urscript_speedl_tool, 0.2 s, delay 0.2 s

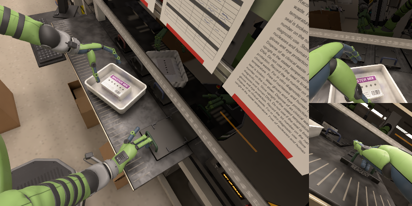R 8 724 257, 45 81 36, 63 -58 51, 0, tips 73 112 91, 22 80 122, 5 82 129. L -148 584 566, 51 82 -26, -55 9 -83, 117, tips 15 25 142, 23 -107 144, 6 -107 144. Camera 1725, 8 82 57, 100 -10 0

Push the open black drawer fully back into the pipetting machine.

speedl(in_tool([-0.004, 0.161, 0.134, -0.14, -0.07, 0.13]), a=5) # right
rq_move(255) # right
set_thumb([0.000, 0.000, 0.000]) # right
set_index([0.000, 0.000, 0.000]) # right
set_middle([0.004, 0.006, 0.001]) # right
speedl(in_tool([-0.001, 0.000, 0.000, 0.00, 0.00, 0.00]), a=5) # left
rq_move(3) # left
set_thumb([0.000, 0.000, 0.000]) # left
set_index([0.000, 0.000, 0.000]) # left
set_middle([0.000, 0.000, 0.000]) # left
